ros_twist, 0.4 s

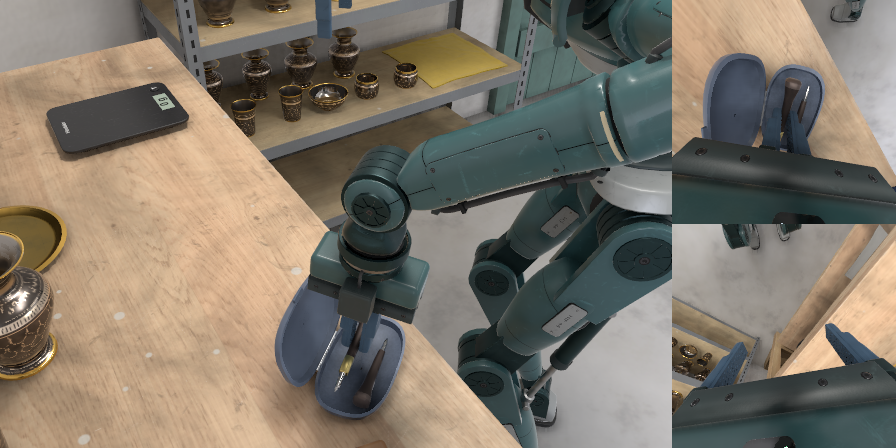R 442 35 211, 0 0 -100, 0 100 0, 110. L 290 513 46, 11 -1 -99, -99 10 -11, 10. Camera 183 968 594, 21 -74 -64, -97 -26 -1

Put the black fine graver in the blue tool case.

right_twist: {linear: {x: 0.000, y: 0.000, z: 0.000}, angular: {x: 0.00, y: 0.00, z: 0.00}}
right_gripper: {position: 0.110}
left_twist: {linear: {x: 0.005, y: -0.001, z: -0.056}, angular: {x: 0.00, y: 0.00, z: 0.00}}
left_gripper: {position: 0.023}
